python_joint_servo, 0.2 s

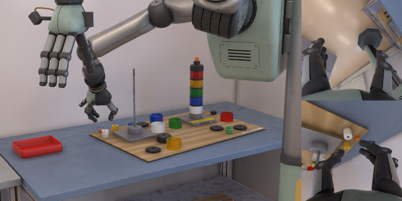R joints 85 7 -122 50 -79 -11 135, 660 -260 91, 13 -52 -84, 99 9 10, 37, tips 0 -28 145, 23 27 147, 0 27 147, -23 103 129. L joints 14 130 -6 128 -72 36 -144, 338 447 405, 0 0 -100, 0 -100 0, 126, tips 0 76 145, 23 -74 147, 0 -74 147, -23 -74 147. Torso joints 797. Base. Camera -246 1357 608, 39 -89 -24, -92 -40 0
right.servo_j([1.480, 0.118, -2.126, 0.879, -1.377, -0.196, 2.356])
right.gripper.move(0.037)
right.move_thumb(0.000, -0.028, 0.145)
right.move_index(0.023, 0.027, 0.147)
right.move_middle(0.000, 0.027, 0.147)
right.move_ring(-0.023, 0.103, 0.129)
left.servo_j([0.247, 2.263, -0.101, 2.226, -1.262, 0.635, -2.508])
left.gripper.move(0.126)
left.move_thumb(0.000, 0.076, 0.145)
left.move_index(0.023, -0.074, 0.147)
left.move_middle(0.000, -0.074, 0.147)
left.move_ring(-0.023, -0.074, 0.147)
torso.move(0.797)
base.move(0.000, 0.000, 0.000)

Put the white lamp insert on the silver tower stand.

right.servo_j([1.428, 0.094, -2.138, 0.818, -1.340, -0.205, 2.339])
right.gripper.move(0.033)
right.move_thumb(0.000, -0.025, 0.145)
right.move_index(0.023, 0.023, 0.147)
right.move_middle(0.000, 0.023, 0.147)
